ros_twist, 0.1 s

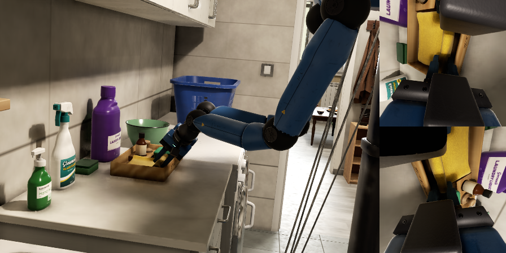R 585 -216 66, 60 -1 -80, 80 0 60, 22. L 585 -114 66, 58 -30 -76, -79 0 -61, 21. Base. Camera 252 1357 479, 16 -97 -18, -98 -17 7

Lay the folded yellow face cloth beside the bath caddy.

right_twist: {linear: {x: 0.010, y: 0.000, z: 0.020}, angular: {x: 0.00, y: 0.00, z: 0.00}}
right_gripper: {position: 0.022}
left_twist: {linear: {x: 0.008, y: 0.002, z: 0.010}, angular: {x: 0.00, y: 0.00, z: 0.00}}
left_gripper: {position: 0.022}
cmd_vel: {linear: {x: 0.000, y: 0.000}, angular: {z: 0.00}}
